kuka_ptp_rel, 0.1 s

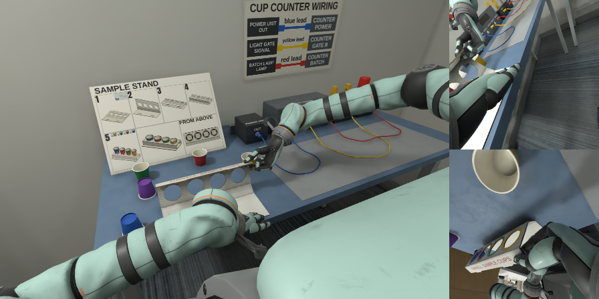R joints 84 55 -91 84 -41 65 -90, 504 -54 95, -6 100 3, -37 0 -93, 0, tips 13 33 104, 14 43 104, 6 38 53. L joints 47 45 -62 135 59 -85 71, 330 31 -4, -11 -5 -99, -69 72 4, 25, tips 46 -87 62, 22 -120 81, 3 -129 85. Torso joints 213. Base. Camera 53 185 444, 80 -31 -51, -38 -93 -4

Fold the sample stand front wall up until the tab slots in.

R: PTP_REL {A1 -0.30, A2 1.68, A3 0.30, A4 3.49, A5 -0.86, A6 -4.34, A7 0.31}
L: GRIP(9.8)
